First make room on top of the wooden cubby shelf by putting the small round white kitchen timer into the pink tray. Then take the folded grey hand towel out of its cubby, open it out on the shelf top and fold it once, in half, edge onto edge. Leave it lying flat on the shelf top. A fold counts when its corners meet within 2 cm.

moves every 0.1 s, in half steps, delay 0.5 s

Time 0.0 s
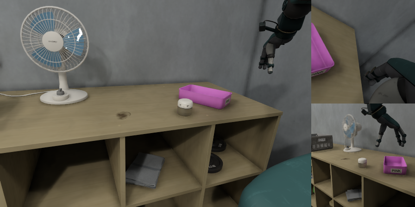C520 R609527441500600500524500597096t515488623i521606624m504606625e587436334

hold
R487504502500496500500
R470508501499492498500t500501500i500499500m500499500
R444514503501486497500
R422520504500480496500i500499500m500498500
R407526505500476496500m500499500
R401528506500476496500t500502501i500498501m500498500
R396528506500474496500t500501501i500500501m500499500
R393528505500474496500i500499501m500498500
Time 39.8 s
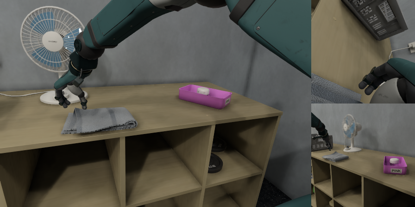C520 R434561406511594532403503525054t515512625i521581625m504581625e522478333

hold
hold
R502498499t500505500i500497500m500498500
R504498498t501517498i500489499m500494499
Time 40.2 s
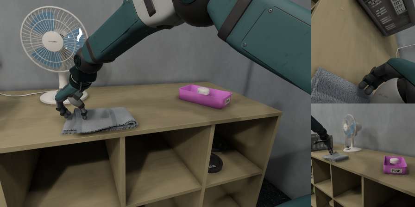C520 R434570407512594532403504525054t515512625i521581625m504581625e519484335

R504498498t502529494i499482497m500490498
R504500498497500499500t502531491i499479496m500487497
R504500500t502523492i499483496m500488498
R504500500t501511497m500490499
R505500497500500500500t500501501i500496500
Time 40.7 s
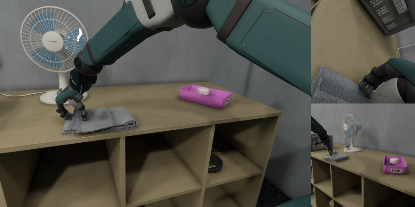C520 R434571407512594532403504525053t515513625i521581625m504581625e519484336

R505500497499500498500t499498503i500498501
R504500500t499497503m500498501
R504500500497500499500t499497502m500498501
R504500500496502497500t500497502i501499501m500498501
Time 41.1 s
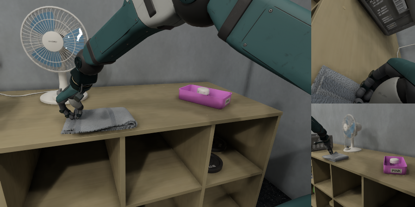C520 R434571407512594531403505525002t517545617i520558622m504567623e519484335

R504498500t500499501i501499500m500498500
R504500500t500502500i500497500m500497500
R505500497t500505499i500495499m500496500
R505500497t501513495i499490497m500494499
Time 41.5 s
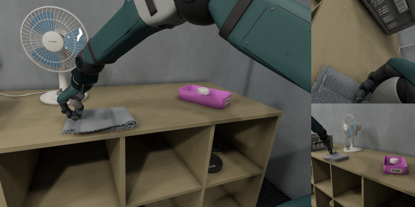C520 R435571407513594531403505525000t516545620i520557623m504561623e520483335

R504500498t502516493i499487495m501493498
R504500500t503518491i499486494m501493497
R504500500t503517491i499485493
R506500499t504517491i499484493m500495498
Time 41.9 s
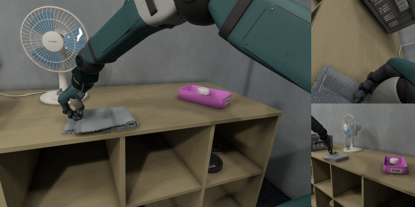C520 R436571407514595529404507526000t516543621i521556623m504559624e520483335

hold
hold
R503498501t505518491i503482492
R508486503
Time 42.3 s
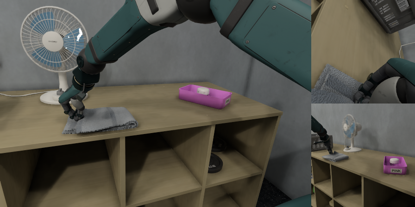C520 R437571406515595529404507526000t515547620i520554624m505552623e520482335

R515472504500502500500m500495498
R521458506
R523452507500504500500m500494498
R521456507t503517492
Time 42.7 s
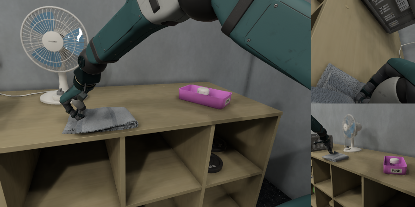C520 R438571406515594529404507526000t514548620i516555624m504552623e520482335

R516464506t500493505i498499502m500500503
R511480504500502500500m500499503
R505492502t500495503i498497500m500500501
Rt501507497i498490496m501497498
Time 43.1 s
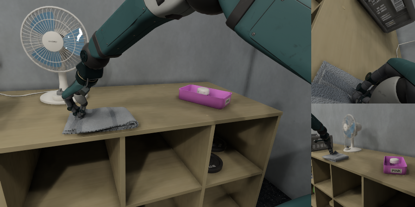C520 R440566407515594529404507527000t515549620i524553624m504551623e523478334

Rt502513495i498488495m501496497
Rt502511496i498490496
Rt501502500i499496499m500499500
R496500502t501500500i500497499m499500500
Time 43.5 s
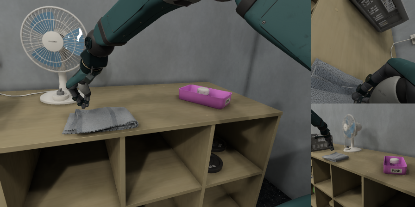C520 R444559408515594529404507528000t515545623i523554626m504550626e526474333

R489502505499502503500t500497500i501500499m499502500
R483506511497504504500t500491500i501508501m500507500
R483506511497506504500t500488500i501511501m500509500
R486504509i500507500m500509501
R493502503t500492500i499505499m500508500
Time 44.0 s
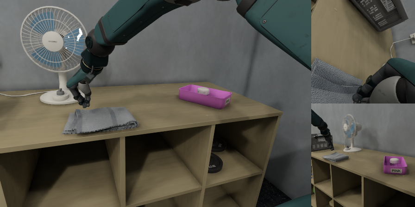C520 R444559408515594529404507529000t514545624i521553626m504550625e526474333

hold
hold
Rt501496501i500503500m500504500
R495500503498502501500
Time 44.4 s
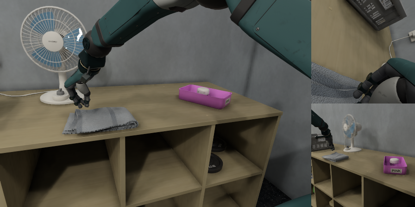C520 R441560410514595527405505531009t514536624i522561627m504557625e524477334

R489502505499504503500t501495500i500505499m500505500
R487504506499504503500t500496500i500504500
R488504508499502503500t500494500i500506500m500506500
R488504508498502501500
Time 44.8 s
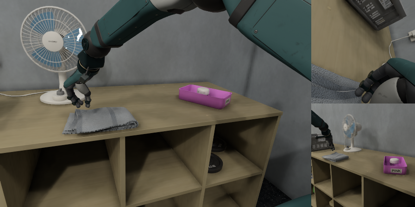C520 R440560410514595527405505531019t514530624i521564626m504564625e524478335

R488502508499504503500t500494500i500506500m500506500
R487504506499504503500
R489504505499502503500t500494500i500506500m500506500
hold
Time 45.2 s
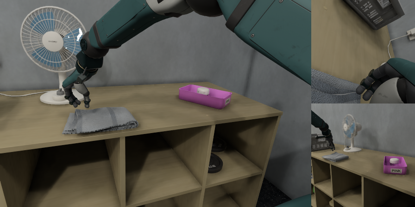C520 R438560411513596526406504533030t515525624i521569625m504569625e523480336

hold
hold
R498500501t500496500i500503500m500503500
R495500503498502501500
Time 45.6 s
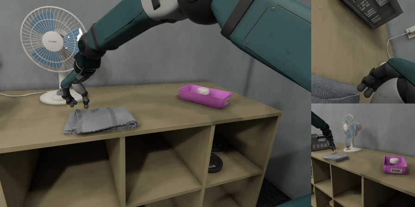C520 R436561412512596524406503535042t515519624i522576625m504576625e521483337

R490502507t500494500i500506500m500505500
R488504508499504503500
R490506507
R495514503
R498524501
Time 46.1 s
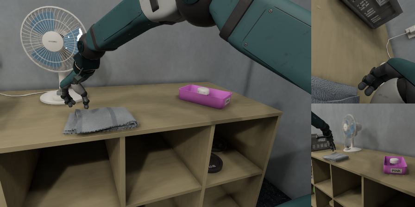C520 R435561413512596525407503535050t515514624i522579625m504580625e521484337

R500530500
R500530500
R500528500
R500524500
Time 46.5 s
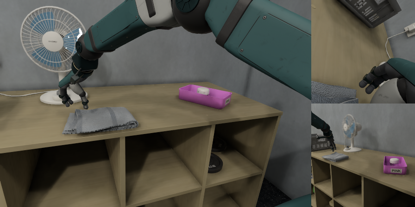C520 R433562414511597523407502537061t515509624i522585625m504585625e519487338

hold
hold
hold
hold
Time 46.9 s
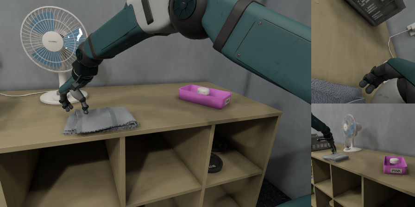C520 R433568414511597523407502537061t515509624i522585625m504585625e518489339

R500502500496500495500t500502500
R500502500491502491500t501508500i499496500m501498500
R502502499491502491500t500506500m501495500
R504498498t500505500i500495500m500495500
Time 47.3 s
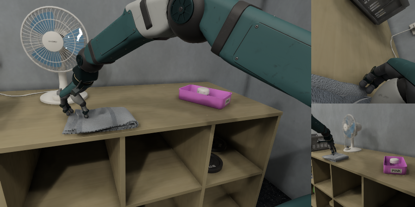C520 R433571414511597523407502537061t515509624i522585625m504585625e518490339

R504498498499500498500t500504500i500495500m500495500
R504500498i500495500m500495500
R504502498499500498500t500504500i500495500m500495500
R504500498t500504500i500495500m500495500
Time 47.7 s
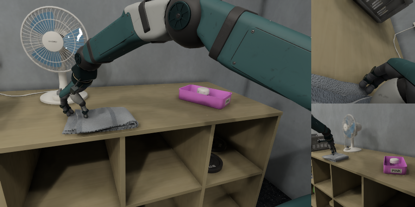C520 R433571414515597519408507538056t515513624i521583625m504584625e517492340

R504500498496500497500t500504500i500495500m500495500
R504500498496500497500t500504500i500495500m500495500
R504500498496500497500t500504500i500495500m500495500
R504500498t500504500i500494500m500495500
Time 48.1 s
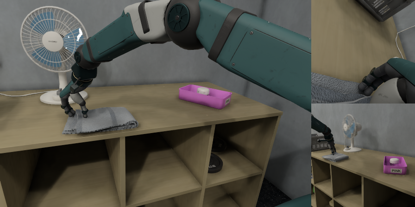C520 R434571414517597518408509538045t515517624i521577626m504577625e517493340

R504500500496500497500t500505500i500495500m500495500
R504500500496500497500t500505500i500494500m500495500
R504500498496500497500t500505500m500496500
R504500498t500505500i500495500m500495500
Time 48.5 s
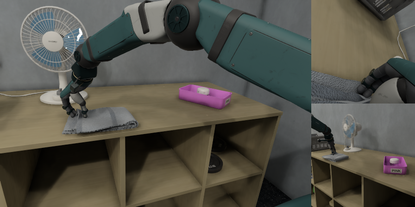C520 R434571413518597516408511538035t515521624i521571626m504571625e517494341

R504500498499500498500t500506500
R504500498t500506500i500495500m500495500
R504500498t500506500
R505502497t500506500i500494500m500495500
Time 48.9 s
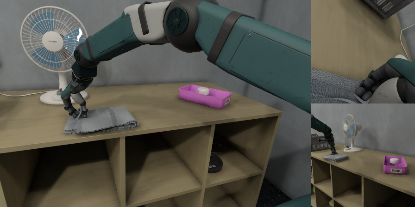C520 R435571413521597515408514538024t515526625i521565626m504565625e517494341

Rt500506500i500494500m500495500
R504502498t500507500i500493500m500495500
R505502497t500507499i500492499m500494500
R505502497500502500500t500509499i500492498m500494499
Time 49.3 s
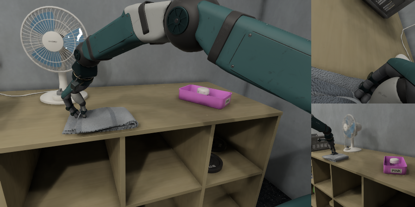C520 R436571412521597514408515537013t515532625i521560626m504559625e517494341

Rt501505499i500495499m500493499
R503498501t501511497i499492498m500496498
R508486503t503524491i498484493m501492495
R514472502500502500500t504535484i497477489m501488493
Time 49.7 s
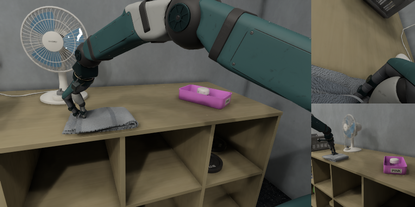C520 R437571412521597514408515537003t515536626i521554627m504555626e517493341

R521458503t504537482i496475488
R524452504500502500500m500487493
R522456505500502500500
R518464505500502500500
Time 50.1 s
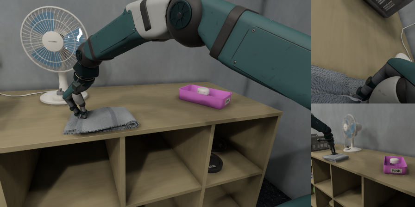C520 R437571412521597514409515538001t514536626i522552626m504553627e518492340

R510478502
hold
hold
hold
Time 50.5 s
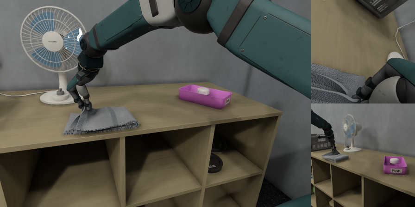C520 R442563413521597514409515539000t513538625i522550626m502552626e521486339

hold
hold
hold
hold
R514484506501496497500
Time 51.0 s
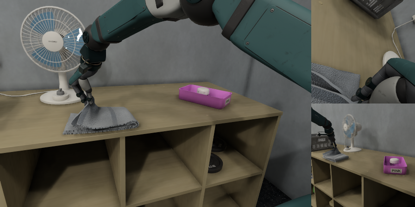C520 R443559413522597513410515540000t511538625i522549625m501552626e522483339

R529468515504492494500
R547448524506486490500
R559438529509482487500
R564432531509482487500
R567430532509482487500
R566430535508480485500
R568432536508480485500
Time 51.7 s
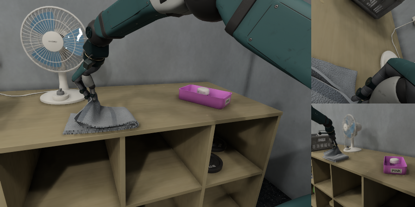C520 R447555415524596516409517537000t512538625i522549625m501552626e524481339

R573442536508482485500
R578458538506484486500
R584492539505488487500
R585524539503492488500
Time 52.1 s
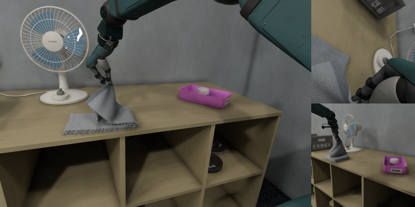C520 R460541421530592526406523526000t512538625i522549625m501552626e530474338

R585548537502496490500
R581558534500500491500
R578562533501500493500
R576562532501500493500
